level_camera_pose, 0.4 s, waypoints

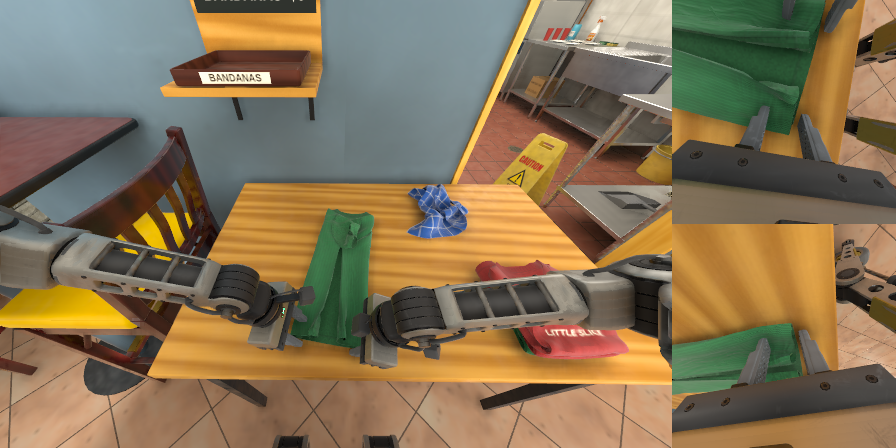R 44 508 162, -33 93 13, -14 9 -99, 39. L -81 507 181, 35 94 4, -12 9 -99, 39. Base. Head 0 45. Camera 525, 0 71 71, 100 0 0
R511627291467593513486509401039 L480627295535594504488509401039 B500500500 E500500

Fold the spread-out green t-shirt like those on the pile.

R511627291467593513486509401035 L480627295535594504488509401035 E500498
